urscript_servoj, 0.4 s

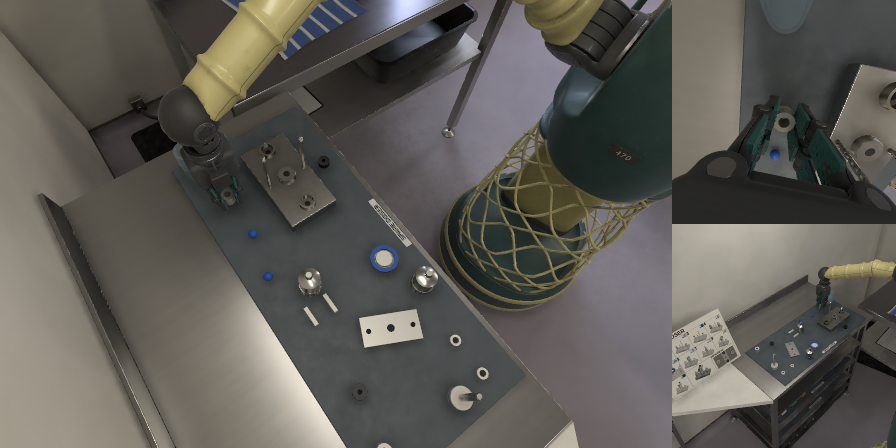R joints 138 32 2 73 -28 -64 -78, 829 -580 60, 0 0 -100, -94 34 0, 22. Torso joints 524. Camera 995 -165 755, -34 -26 -90, -64 76 2
servoj([2.4090, 0.5671, 0.0393, 1.2721, -0.4942, -1.1183, -1.3635])
rq_move(205)
set_torso([0.524])

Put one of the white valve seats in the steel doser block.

servoj([2.4915, 0.5855, 0.0263, 1.2858, -0.5177, -1.1813, -1.3684])
rq_move(254)
